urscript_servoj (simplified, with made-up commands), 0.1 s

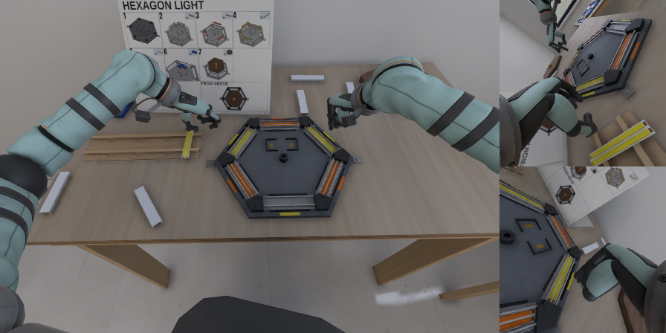R joints 72 44 -56 88 80 -73 45, 601 -86 74, 0 0 -100, 84 54 0, 0, tips 18 37 67, 15 39 104, 5 37 62. L joints 49 56 -29 87 119 -85 -23, 546 236 60, 5 -5 -100, -29 96 -6, 16, tips 14 -19 90, 14 -59 92, 6 -37 62. Torso joints 230. Base. Head 12 46. Camera 145 18 494, 57 14 -81, 21 -98 -3
right: servoj([1.2566, 0.7653, -0.9727, 1.5408, 1.4040, -1.2703, 0.7937])
right: rq_move(255)
right: set_thumb([0.018, 0.037, 0.067])
right: set_index([0.015, 0.039, 0.104])
right: set_middle([0.005, 0.037, 0.062])
left: servoj([0.8550, 0.9703, -0.4976, 1.5160, 2.0717, -1.4868, -0.4046])
left: rq_move(205)
left: set_thumb([0.014, -0.019, 0.090])
left: set_index([0.014, -0.059, 0.092])
left: set_middle([0.006, -0.037, 0.062])
set_torso([0.230])
set_base([0.000, 0.000, 0.0000])
set_head([0.2101, 0.8018])

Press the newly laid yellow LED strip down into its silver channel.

right: servoj([1.2488, 0.7191, -0.9858, 1.5007, 1.3587, -1.2438, 0.7907])
right: set_thumb([0.018, 0.038, 0.068])
right: set_index([0.014, 0.040, 0.104])
right: set_middle([0.005, 0.036, 0.063])
left: servoj([0.8235, 0.9937, -0.4740, 1.4457, 2.1662, -1.5517, -0.5182])
left: rq_move(204)
set_base([0.000, 0.000, -0.0002])
